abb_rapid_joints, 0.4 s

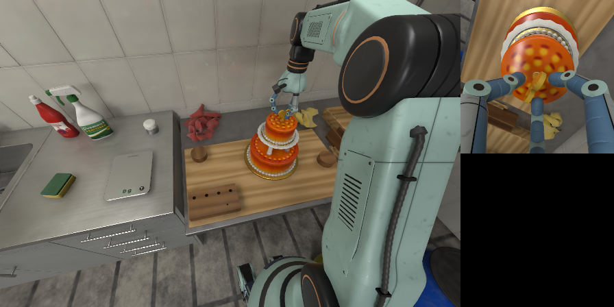R joints 13 22 76 2 80 -14, 502 -112 291, -9 3 -100, 100 0 -9, 35, tips 0 -26 147, 22 13 146, -22 13 146. Torso joints 282. Base. Camera 46 194 686, 60 -13 -79, -21 -98 0
MoveAbsJ [13.3,22.3,75.5,2.4,80.5,-13.6], vmax, fine, tool0;
g_MoveTo 35.3;
Set_thumb [0.0,-26.0,147.0];
Set_index [22.1,12.5,146.4];
Set_middle [-22.1,12.8,146.3];
Set_torso [282.2];
Set_base [0.0,0.0,0.0];

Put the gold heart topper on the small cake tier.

MoveAbsJ [13.1,20.2,73.3,2.4,84.5,-13.3], vmax, fine, tool0;
g_MoveTo 52.9;
Set_thumb [0.0,-39.0,146.0];
Set_index [33.1,19.5,146.4];
Set_middle [-33.6,19.3,146.3];
